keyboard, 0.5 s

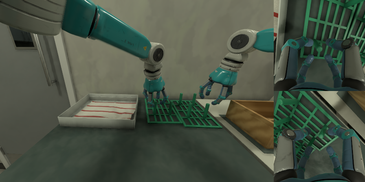R 309 179 409, -11 97 21, -18 19 -97, 51, tips 0 -32 124, 32 0 123, 0 32 123, -31 0 123. L 84 207 434, 17 95 27, 50 -32 80, 40, tips 0 27 122, 26 0 122, 0 -27 122, -26 0 122. Base. Head 6 20. Camera 287, 0 34 94, 100 0 0

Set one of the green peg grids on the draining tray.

L> a1 f23 w1 x7 thumb 0 -3 0 index -4 0 0 middle 0 4 0 ring 4 0 0
